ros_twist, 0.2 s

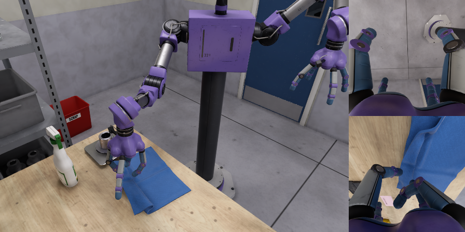R 776 -393 82, 13 -2 -99, 1 100 -2, 34, tips 0 -29 177, -25 0 113, 0 24 179, -140 0 160. L 444 406 299, 0 0 -100, 0 -100 0, 195, tips 0 110 179, 110 0 179, 0 -110 179, -110 0 179. Camera 1447 -177 816, -82 -4 -57, -5 100 0

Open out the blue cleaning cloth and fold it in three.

right_twist: {linear: {x: 0.096, y: 0.041, z: 0.010}, angular: {x: -0.13, y: -0.12, z: 0.68}}
right_gripper: {position: 0.034}
right_thumb: {thumb_x: 0.000, thumb_y: 0.000, thumb_z: 0.000}
right_index: {index_x: 0.000, index_y: 0.000, index_z: 0.000}
right_middle: {middle_x: 0.000, middle_y: 0.000, middle_z: 0.000}
right_ring: {ring_x: 0.000, ring_y: 0.000, ring_z: 0.000}
left_twist: {linear: {x: 0.000, y: 0.000, z: 0.000}, angular: {x: 0.00, y: 0.00, z: 0.00}}
left_gripper: {position: 0.195}
left_thumb: {thumb_x: 0.000, thumb_y: 0.000, thumb_z: 0.000}
left_index: {index_x: 0.000, index_y: 0.000, index_z: 0.000}
left_middle: {middle_x: 0.000, middle_y: 0.000, middle_z: 0.000}
left_ring: {ring_x: 0.000, ring_y: 0.000, ring_z: 0.000}
